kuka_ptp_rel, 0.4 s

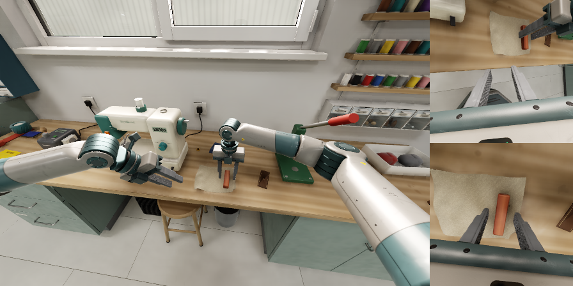R joints 79 13 -85 87 -101 92 -105, 618 7 30, 0 0 -100, -3 -100 0, 56. L joints 66 69 -65 140 77 -63 80, 480 204 134, 33 -49 -81, 6 -85 53, 44. Torso joints 629. Base. Camera 142 12 588, 79 9 -61, 11 -99 0

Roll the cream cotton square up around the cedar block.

R: PTP_REL {A1 -0.36, A2 0.01, A3 -0.30, A4 -0.18, A5 -0.34, A6 -0.44, A7 -0.13}
